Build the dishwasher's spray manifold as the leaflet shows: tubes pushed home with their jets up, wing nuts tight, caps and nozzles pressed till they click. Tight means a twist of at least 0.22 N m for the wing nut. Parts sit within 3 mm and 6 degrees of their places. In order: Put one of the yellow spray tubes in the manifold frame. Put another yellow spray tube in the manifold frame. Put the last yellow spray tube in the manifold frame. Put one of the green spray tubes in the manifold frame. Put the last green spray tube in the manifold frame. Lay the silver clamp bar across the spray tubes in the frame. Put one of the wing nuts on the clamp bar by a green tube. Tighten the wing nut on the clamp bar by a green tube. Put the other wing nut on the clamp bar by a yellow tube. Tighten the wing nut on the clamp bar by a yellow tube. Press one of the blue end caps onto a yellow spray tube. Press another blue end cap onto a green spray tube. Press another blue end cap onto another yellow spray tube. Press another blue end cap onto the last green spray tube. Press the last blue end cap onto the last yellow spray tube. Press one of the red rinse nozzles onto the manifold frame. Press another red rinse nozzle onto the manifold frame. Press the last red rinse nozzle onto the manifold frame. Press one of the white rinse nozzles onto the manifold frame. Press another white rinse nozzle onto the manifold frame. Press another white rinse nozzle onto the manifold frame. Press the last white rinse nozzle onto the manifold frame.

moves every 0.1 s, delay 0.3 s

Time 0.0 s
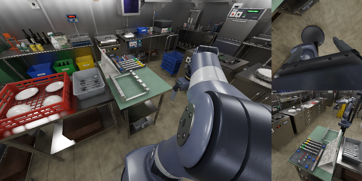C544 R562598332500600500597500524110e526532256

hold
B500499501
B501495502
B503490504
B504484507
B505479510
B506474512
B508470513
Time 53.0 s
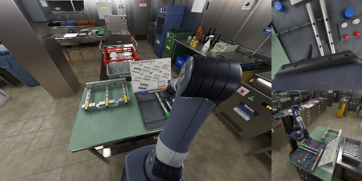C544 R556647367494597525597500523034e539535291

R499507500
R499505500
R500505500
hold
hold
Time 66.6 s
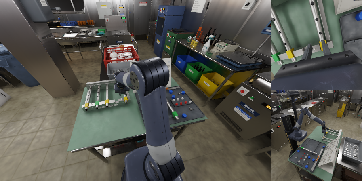C544 R470645381494597525597500524034e509543304

R565499491
R565499491
R564500491
R565500492
R566501492
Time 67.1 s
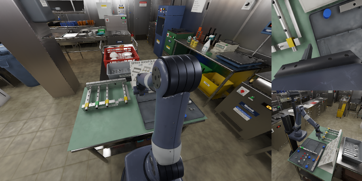C544 R505645377493597525597500524034e524537296

R566500492
R566500492
R563500492
R557501493
R546504495
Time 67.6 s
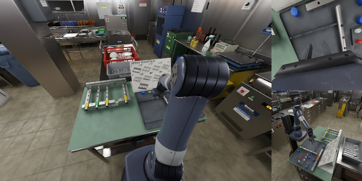C544 R544645373493597525597500524034e534536293

R534508496
R520512498
R508515499
R502514499
R500510500
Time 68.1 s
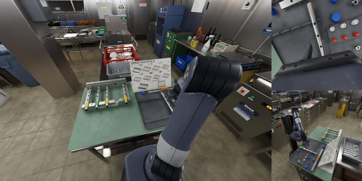C544 R568648370494597525597500524034e544538295

R500506500
R500505500
R500503500
hold
R500500500
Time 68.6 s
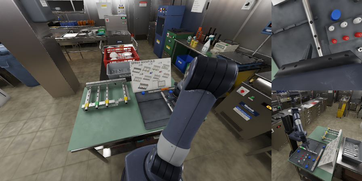C544 R569653370494597525597500524034e546539299

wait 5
R499500499
hold
R499500500
hold
hold
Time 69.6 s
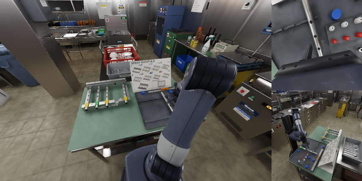C544 R569655370494597525597500523034e547540299

R501507498
R501514497
R501517498
R501517499
R501513499
R500508500
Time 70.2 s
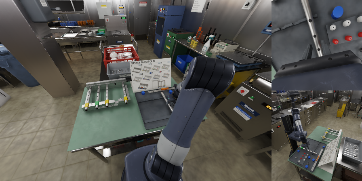C544 R569659369494597525597500523034e548541301

R499506499
R500505499
hold
R500500500
R499500500500500500466
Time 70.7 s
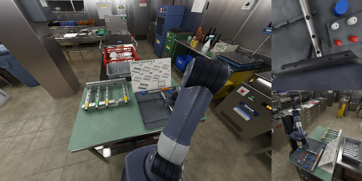C544 R570665369494597525597500523034e550543305

hold
hold
hold
hold
hold
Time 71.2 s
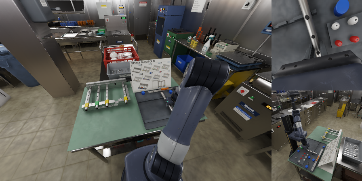C544 R570665369494597525597500523022e550543306

R500488499
R500475499
R499463499
R495458500
R485463500
R474474500
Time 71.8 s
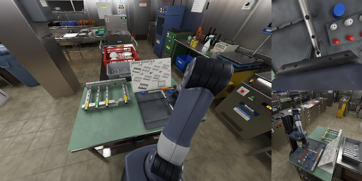C544 R569658369494597525597500523021e548541302

R459486500
R447494500
R439497499
R436499499
R435499500
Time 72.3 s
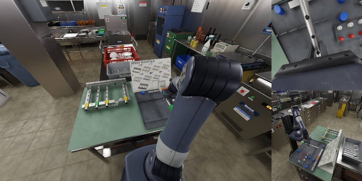C544 R558644369494597525597500523021e540536291

R436500501
R436499504
R435499506
R436499509
R437500512
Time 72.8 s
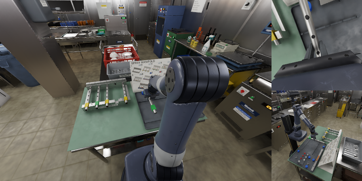C544 R525644369495597525597499523021e530534288

R439500516
R440499520
R440499524
R442499526
R446500526
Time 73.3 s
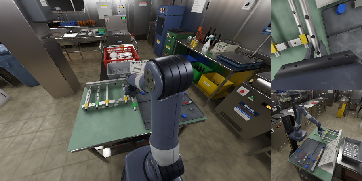C544 R487644375495597525597499523021e518537295

R451501524
R462504519
R475508513
R489511507
R498512502
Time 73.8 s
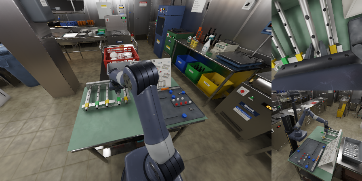C544 R457644387495597525597500523021e503547309

R501509500
R501506499
R501504499
R502504499
hold
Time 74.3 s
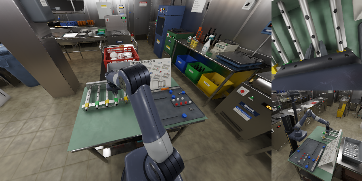C544 R452651390494597525597500523021e498553314

hold
hold
hold
hold
R502498499
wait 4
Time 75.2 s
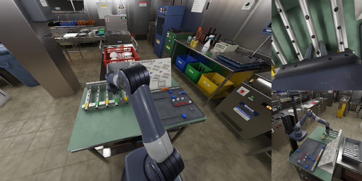C544 R453652390494597525597500523021e497553314

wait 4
R501499499
R501501500
R501503500
R501504500
R501505499
R501504499
R501504499
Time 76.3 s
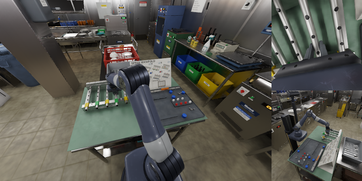C544 R453653390494597525597500523021e497554315

R501504499
R501504499
R501503499
R501503500
R500502501
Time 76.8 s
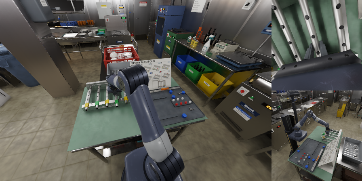C544 R453657390494597525597500523021e496555316

R500500502
R500499502
R501499502
R501498502
R500498503
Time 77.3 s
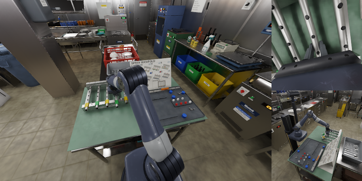C544 R452658391494597525597500523021e496556317

R500498504
R500498505
R500498504
R500499504
R500498504
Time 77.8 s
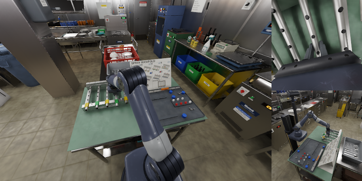C544 R452658393494597525597500523021e495557318

R500498505
R499498505
R499498505
R500498504
R500498504
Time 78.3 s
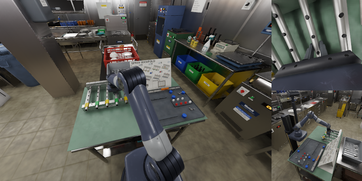C544 R451658396494597525597500523021e495559320

hold
R501498500
hold
hold
R501498500
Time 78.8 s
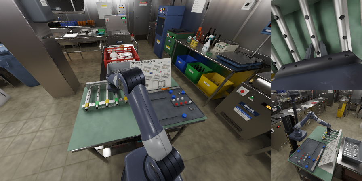C544 R451659397494597524597500523021e494560321

hold
hold
R501499500500500500515
R501498500500500500513
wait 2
R501494499
R501484499
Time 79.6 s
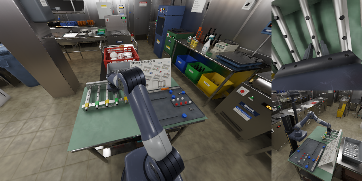C544 R451658397494597524597500524028e495560321

R504475500500500500540
R510471500500500500540
R519475502499500500540
R530484504498500500540
R541492506497500500540
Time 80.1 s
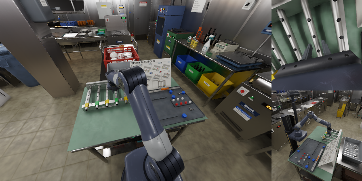C544 R451653397494597524597500524036e496558319

R550496507497500499535
R555499508497501499500
R555500509497501499500
R556499509497500499500
R556499508497500499500
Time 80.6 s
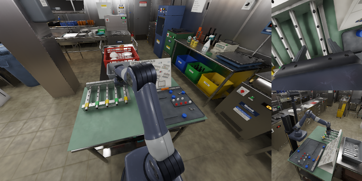C544 R466645400495598521597500524076e505553318

R555499508497500499500
R555498508497500499500
R556499508497501499500
R555499508497501499500
R555499509496500499500
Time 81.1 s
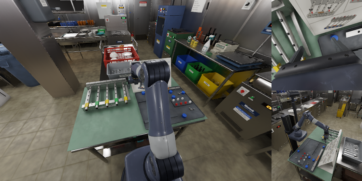C544 R498645406496599515597500523098e518552321

R555498509496500499500
R553498508497500499500
R554498508497500499500
R554499508497500499500
R554500508497501499500
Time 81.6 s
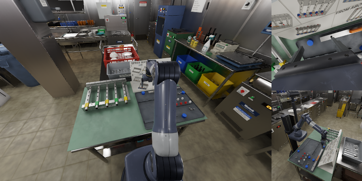C544 R525645411497600509597500523098e530556327

R553500508497501499500
R550500507497500499500
R541503505
R531506503499500499500
R519509502
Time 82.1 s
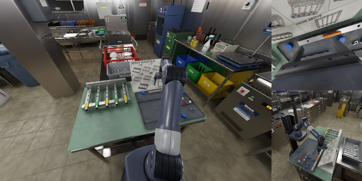C544 R557644417499600502598501522098e543565334

R507512500
R501512499
R500509499
R500506500
R500504499
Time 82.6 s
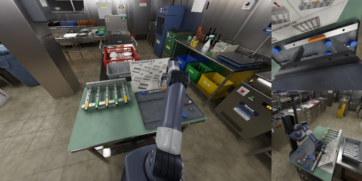C544 R572649419500600500597500522098e550573339

R499503499
hold
R500499499
hold
hold
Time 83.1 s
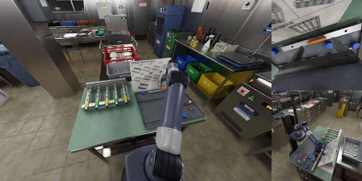C544 R572653419500600500597500522098e550574339

hold
hold
R499499499
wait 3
R499506498
R499513498500499500500
R499517498
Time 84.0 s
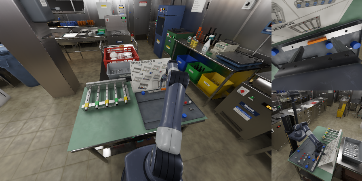C544 R571653419500600500597500522098e550574339

R500516498
R500512499
R500508499
R500506499
R500504499
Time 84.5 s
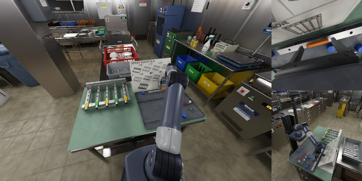C544 R571659419500600500597500523098e550576340

R500502499
hold
R500499498500500500460
R500499499500500500460
R500499499500500499460
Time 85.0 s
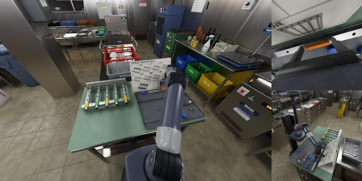C544 R571663419500600500597500523098e551577341

R500499499500500500460
R500499499500500500490
R500499499500500500490
R500499499500500500490
hold
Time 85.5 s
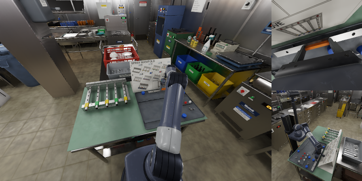C544 R571663419500600500597500523080e551577341

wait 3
R500487499
R499474499
R499460499
R498453498
R491455496
R482464493
R469477488
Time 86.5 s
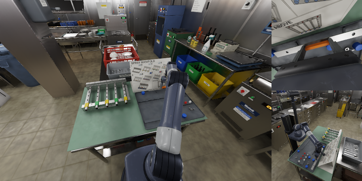C544 R571654419500600500597500523080e550574339

R458486484
R449494480
R443497477
R442497477
R440497478
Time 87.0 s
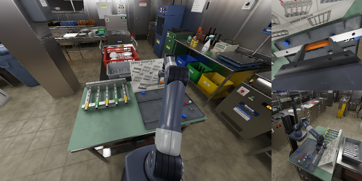C544 R558638414501600500597499523080e543563332

R441497478
R441496476
R441496476
R441496476
R440497477
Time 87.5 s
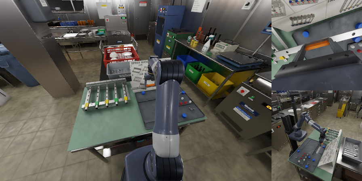C544 R527637402501600500597499523080e529551322

R441497477
R441497477
R440497478
R442497478
R441497478
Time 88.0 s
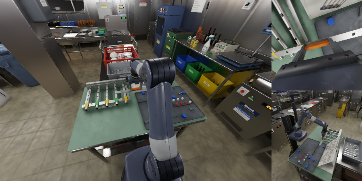C544 R495637389501600500597499523080e516547313

R441497477
R443497478
R446497479
R451498481
R462501485
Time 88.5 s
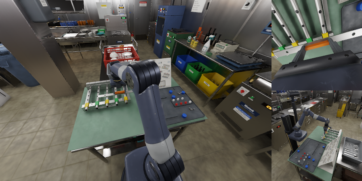C544 R462636377501600500597499523080e503548309

R475505489
R487509494
R497510498
R501508499
R501505499
